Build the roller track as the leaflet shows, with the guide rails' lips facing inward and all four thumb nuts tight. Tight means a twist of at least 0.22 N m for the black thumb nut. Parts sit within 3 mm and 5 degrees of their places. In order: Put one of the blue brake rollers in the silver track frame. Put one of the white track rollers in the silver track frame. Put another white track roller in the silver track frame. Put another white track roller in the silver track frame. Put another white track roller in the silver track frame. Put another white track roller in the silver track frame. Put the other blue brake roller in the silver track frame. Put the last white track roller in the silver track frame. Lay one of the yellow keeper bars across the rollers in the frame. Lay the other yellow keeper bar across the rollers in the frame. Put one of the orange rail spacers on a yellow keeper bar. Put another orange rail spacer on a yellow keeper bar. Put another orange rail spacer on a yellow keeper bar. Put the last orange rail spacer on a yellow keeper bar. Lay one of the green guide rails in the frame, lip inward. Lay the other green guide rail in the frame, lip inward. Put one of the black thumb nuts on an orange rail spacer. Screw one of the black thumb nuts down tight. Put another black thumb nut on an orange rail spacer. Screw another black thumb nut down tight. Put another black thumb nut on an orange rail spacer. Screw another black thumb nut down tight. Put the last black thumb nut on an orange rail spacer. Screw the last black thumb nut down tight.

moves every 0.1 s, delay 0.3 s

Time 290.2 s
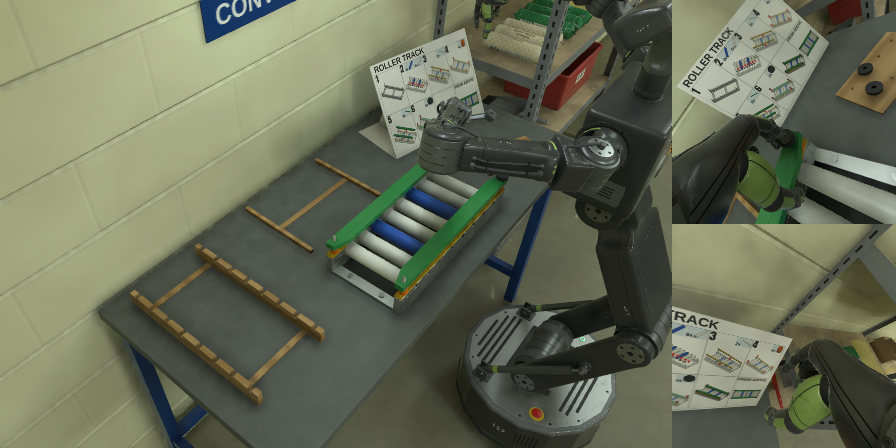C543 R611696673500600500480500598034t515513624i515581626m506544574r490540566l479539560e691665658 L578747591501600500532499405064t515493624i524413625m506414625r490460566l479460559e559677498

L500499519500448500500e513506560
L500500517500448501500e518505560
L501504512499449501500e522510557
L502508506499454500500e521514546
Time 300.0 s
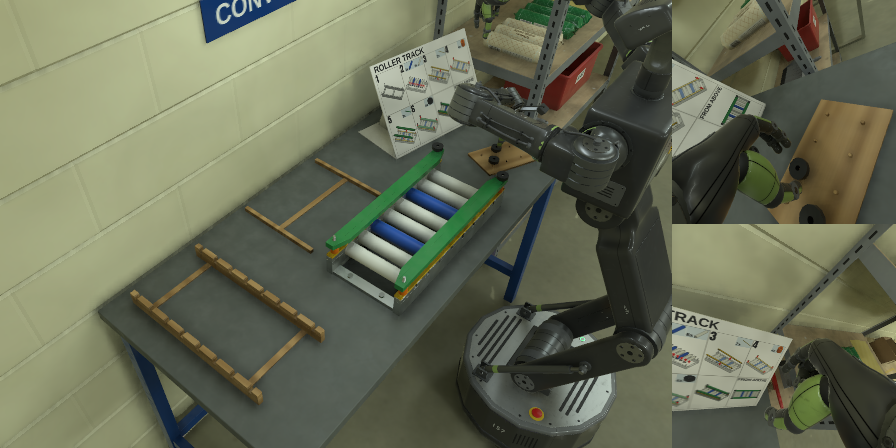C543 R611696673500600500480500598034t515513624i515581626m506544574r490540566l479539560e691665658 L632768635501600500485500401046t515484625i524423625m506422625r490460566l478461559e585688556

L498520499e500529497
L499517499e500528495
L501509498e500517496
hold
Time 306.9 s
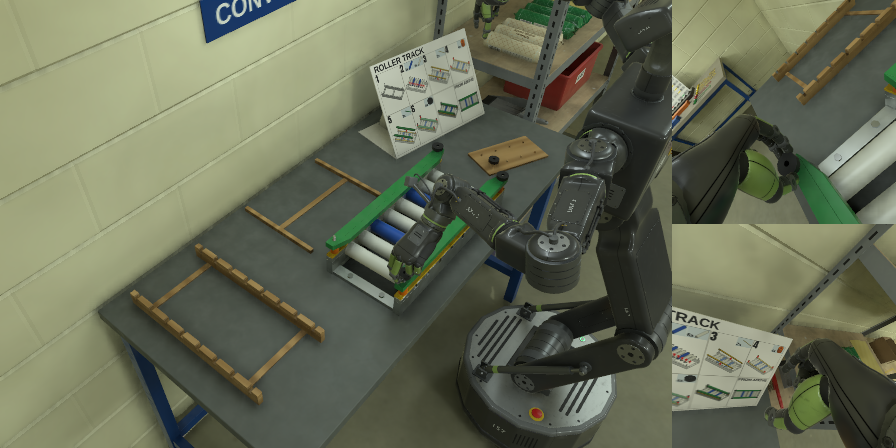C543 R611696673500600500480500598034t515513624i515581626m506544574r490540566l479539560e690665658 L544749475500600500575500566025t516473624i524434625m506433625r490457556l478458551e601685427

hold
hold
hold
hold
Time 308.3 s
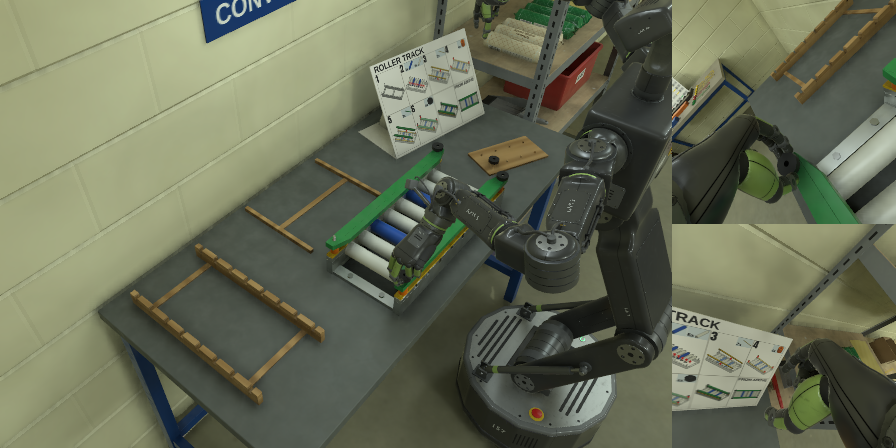C543 R611696673500600500480500598034t515513624i515581626m506544574r490540566l479539560e690665658 L544750476500600500584500554025t516473624i524434625m506433625r490457556l478458551e603684426

L503500500500547499500
L503500501500546499500
L503500501500540500500
L503500500501532500500
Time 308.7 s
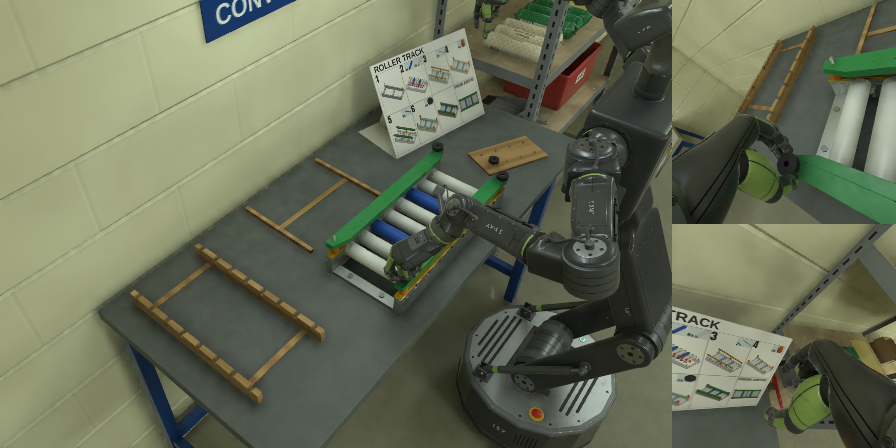C543 R611696673500600500480500598034t515513624i515581626m506544574r490540566l479539560e691665658 L545750476500600500600500502025t516473624i524434625m506433625r490457556l478458551e618680420

L502500500501528500500
L502500500500527500500
L502500500500526500500
L502500500500527500500
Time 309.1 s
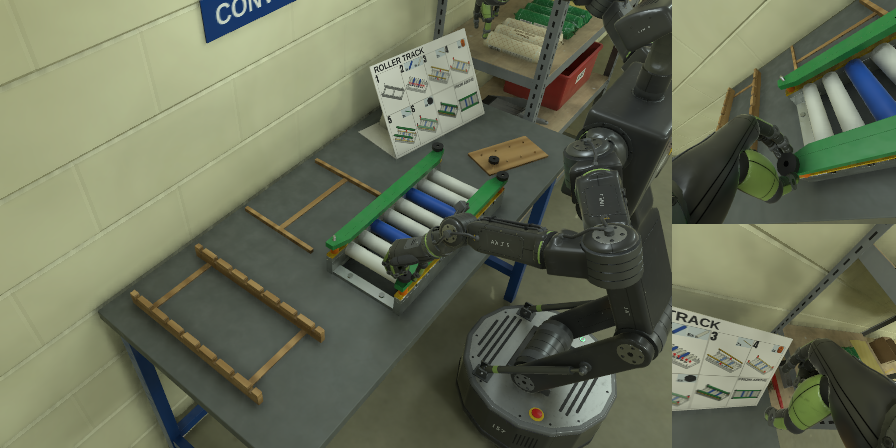C543 R611696673500600500480500598034t515513624i515581626m506544574r490540566l479539560e690665658 L545750475500600500585500448025t515473624i524434625m506433625r490457556l478458551e621672421

L502500500500527500500
L502500500500530500500
L502499500500532500500
L502499500500521500500
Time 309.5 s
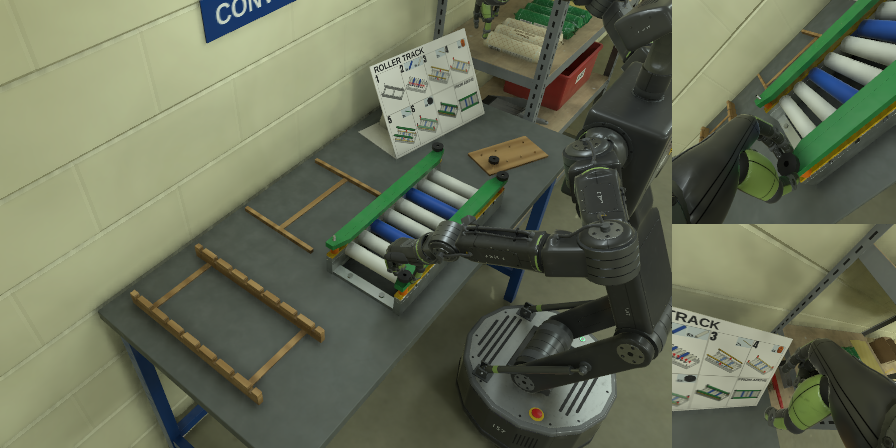C543 R611696673500600500480500598034t515513624i515581626m506544574r490540566l479539560e690665658 L545750475500600499559500419025t516473624i524434625m506433625r490457556l478458551e619675421

L502499501500508500500
hold
hold
Lt499483496i500508498m499509497e499506500
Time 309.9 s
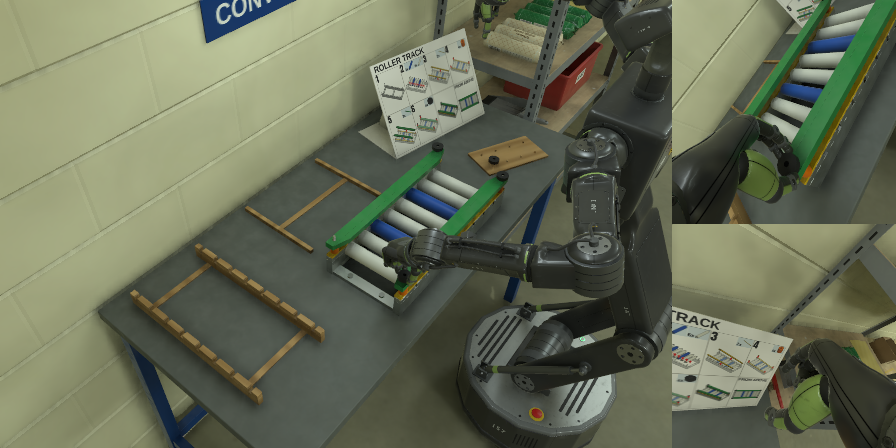C543 R611696673500600500480500598034t515513624i515581626m506544574r490540566l479539560e690665658 L545750475499600500537500407025t516474624i523434625m506434625r490457556l478458551e616680421

L502499500e501513499
Le503517498
Le503517498
Re500501500 Le503518499
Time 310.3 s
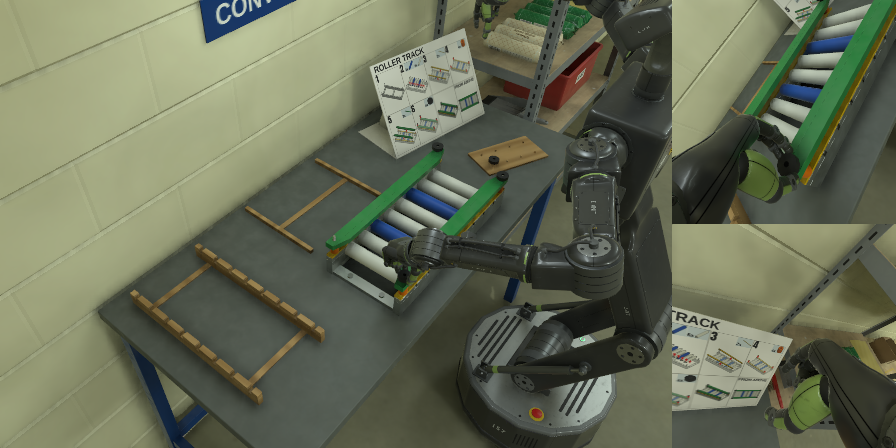C543 R611696673500600500480500598034t515513624i515581626m506544574r490540566l479539560e691665658 L545750475500600500537500407024t515474624i524435625m505434625r490457556l478458551e616682421

Le503521500
Le502521501
Le502518501
Le501519502
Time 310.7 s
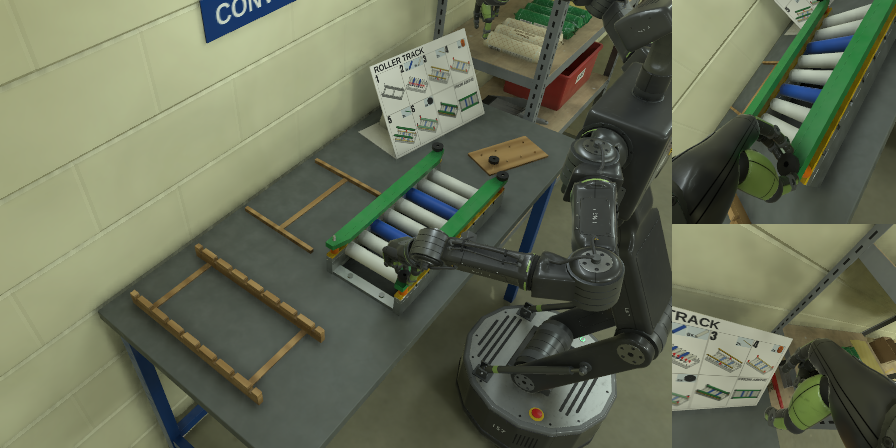C543 R611696673500600500480500598034t515513624i515581626m506544574r490540566l479539560e690665658 L545750475499600500537500407024t515474625i525435625m505433625r490457556l478458551e618691420

Le501517502
hold
hold
Lt501486496i499505498m500507497
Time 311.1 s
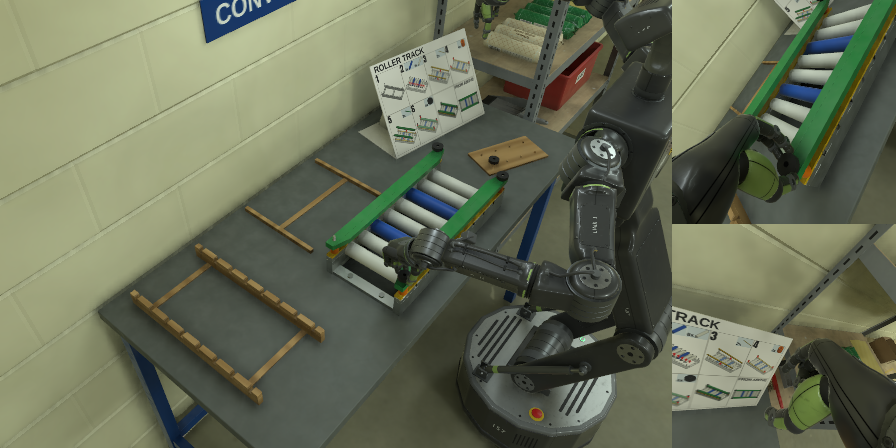C543 R611696673500600500480500598034t515513624i515581626m506544574r490540566l479539560e690665658 L545750475500600500537500407024t515474625i525435625m505433625r490457556l478458551e619698421

Lt500495499i500502499m500503499
Lt500501500i500499500m500499500
Lt500503500i500497500m500497500
Lt500505500i500495500m500495500
Lt500515500i500484500m500485500r500500503l500501501
Lt500517500i499482500m501483500r500503506l501502505
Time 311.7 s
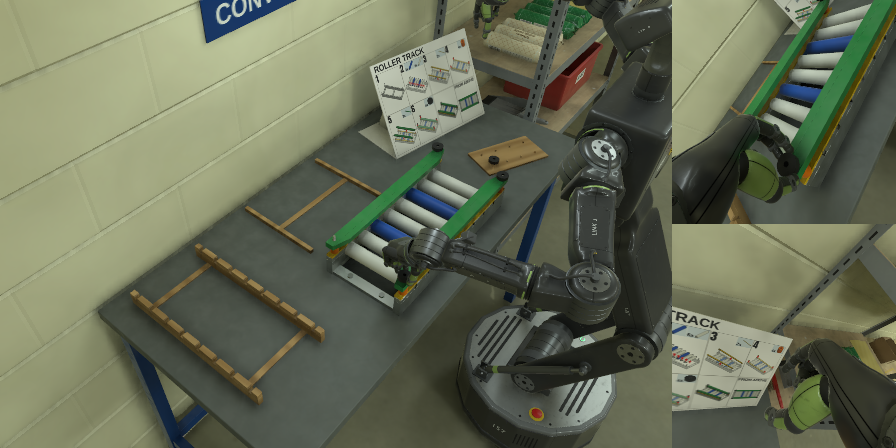C543 R611696673500600500480500598034t515513624i515581626m506544574r490540566l479539560e690665658 L545750475500600499537500407028t515476625i525433625m505432626r490457556l478458551e619699421

Lt500512500r500501504l500501504
Lr500502505l500501503
Lm500499500r500501505l501502503
L502499500r500502503
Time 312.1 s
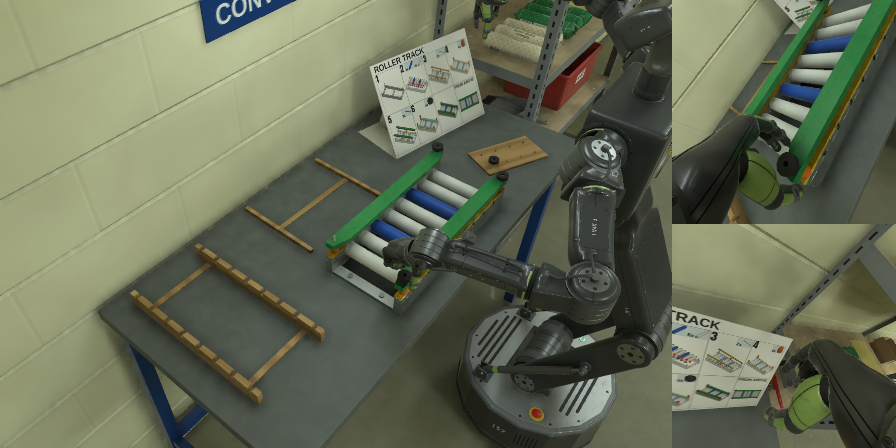C543 R611696673500600500480500598034t515513624i515581626m506544574r490540566l479539560e690665658 L545750475500600499537500407063t515492625i524415625m506414625r490459561l478460555e619699421

L511500495r500500502l501501502
L521500490501500499500
L525500484l500499501
L522499481
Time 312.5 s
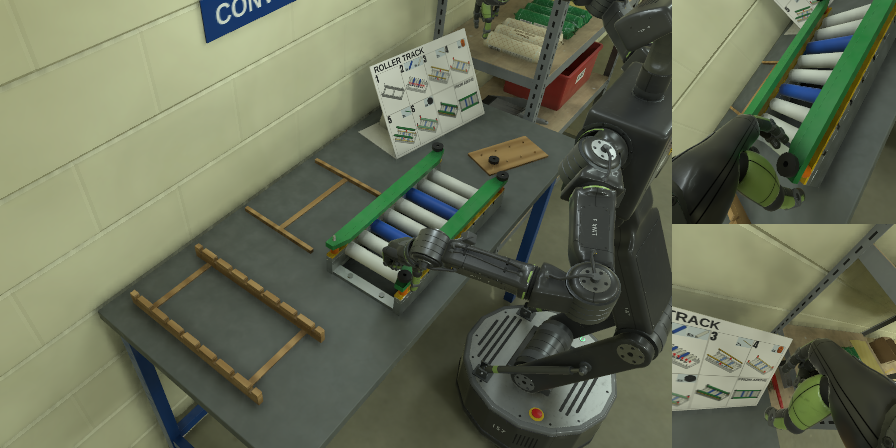C543 R611696673500600500480500598034t515513624i515581626m506544574r490540566l479539560e690665658 L548751474500600500537500407064t515493625i524414625m506413625r490460565l479462558e621699420

L513500478l500499501
L501500477m500507499e507504500
L482499478m499508499l500500501e488502502
L466499482m498507499e473500504
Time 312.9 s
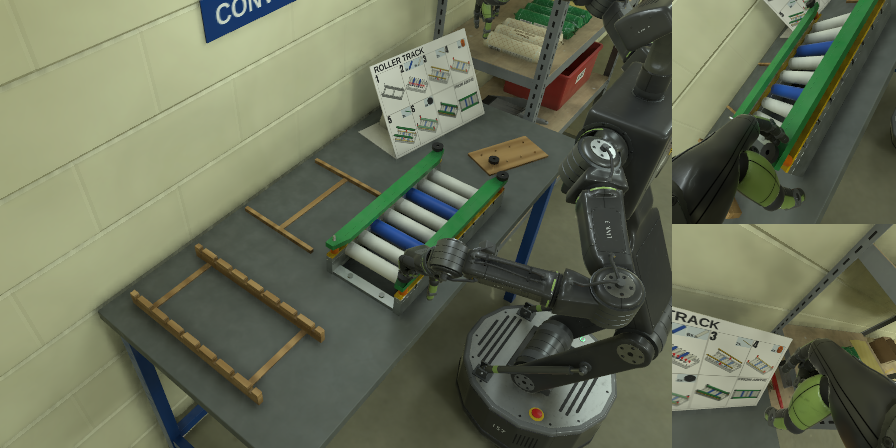C543 R611696673500600500480500598034t515513624i515581626m506544574r490540566l479539560e691665658 L555751468500600501536500407067t515493625i524414625m507408626r490460566l479461559e631700419

L464500494m496500500
L474501509m499498501
L488500519i499494501m500497501
L501500524i500491501
